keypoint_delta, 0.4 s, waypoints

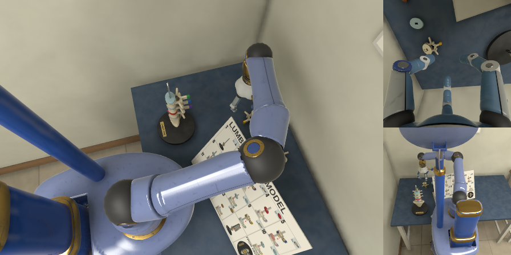R 163 826 478, -1 100 0, -93 -1 36, 57, tips 0 -36 147, 31 18 146, -32 19 146. Base. Camera 1001, -3 91 42, 100 3 0

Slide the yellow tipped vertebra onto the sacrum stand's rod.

R561568521501500548506501452t500500499i500500500m500500500 B500500500
